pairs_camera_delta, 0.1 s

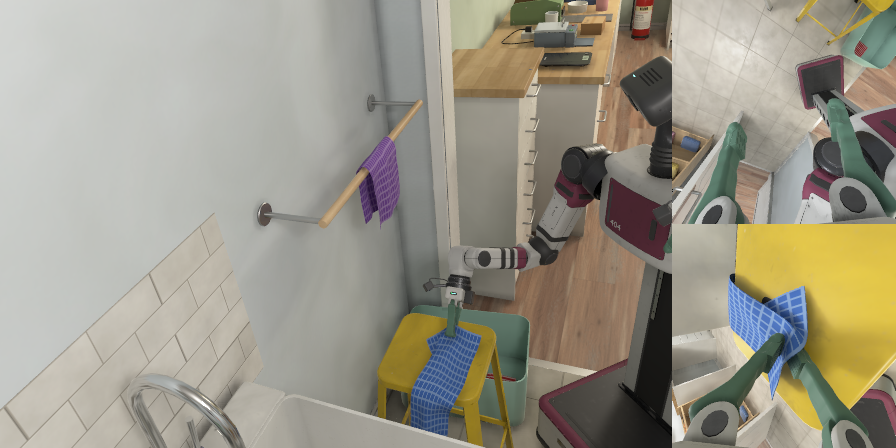R 317 298 1536, -18 98 -13, 41 19 89, 2. L 621 66 952, 15 83 54, -34 -47 82, 100. Camera 1799, -15 -83 -54

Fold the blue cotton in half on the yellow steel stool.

R: position x=+13 y=-20 z=+22 rotation rx=+6.1 ry=+1.0 rz=-3.3 grip=-2 | L: position x=+0 y=+0 z=+0
